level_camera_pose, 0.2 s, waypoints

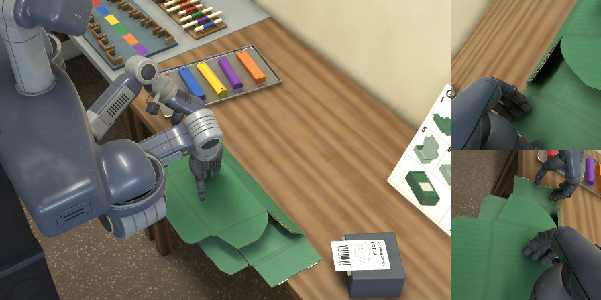R -94 1180 1075, 2 97 -25, -7 25 97, 70, tips 15 4 124, 21 88 126, 4 90 125, -12 89 122, -28 92 108. L -130 1240 1310, -3 100 0, -100 -3 -3, 41, tips 15 -19 125, 21 -75 126, 4 -75 125, -12 -75 122, -28 -77 109. Base. Camera 1259, -2 70 71, 100 3 0
R476795519502597475493525597070t500500500i500500500m500500500r500500500l500500500 L468810577497600500400497497041t500500500i500500500m500500500r500500500l500500500 B500500500

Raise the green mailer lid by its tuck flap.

R480801521502598481494519598070i500501500 L467812577495600500400495497043i500495501l500499500
